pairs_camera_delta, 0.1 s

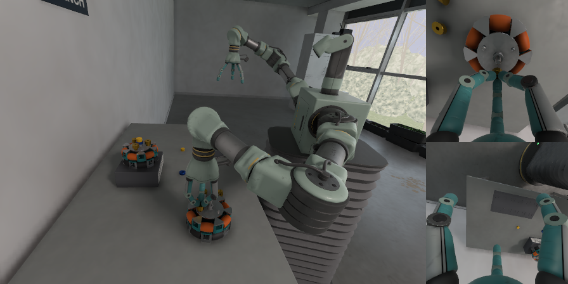R 108 -380 1229, -7 91 41, -20 39 -90, 142, tips 0 -82 147, 71 41 147, -71 41 147. L -36 174 603, -7 91 41, 85 27 -46, 6, tips 0 11 146, 9 -5 146, -10 -5 146. Base. Camera 513, 7 -91 -41

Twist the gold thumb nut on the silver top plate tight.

R: position x=+0 y=+0 z=+0 | L: position x=+0 y=+4 z=+2 rotation rx=-2.3 ry=+30.5 rz=+13.6 grip=+1 thumb thumb_x=+0 thumb_y=-1 thumb_z=+0 index index_x=+0 index_y=+0 index_z=+0 middle middle_x=+0 middle_y=-2 middle_z=+0 | base forward=+0 left=+0 turn_left=+0.0
